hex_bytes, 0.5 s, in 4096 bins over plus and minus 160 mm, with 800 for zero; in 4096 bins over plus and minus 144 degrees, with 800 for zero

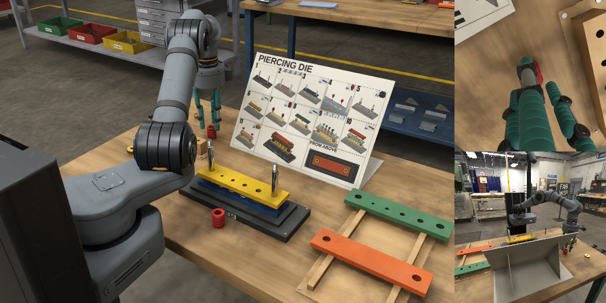R -72 633 1189, 0 100 1, -30 1 -95, 42. Base. Camera 686, -2 53 85, 100 3 0

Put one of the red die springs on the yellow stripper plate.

7FF804923800800800ACB800800800
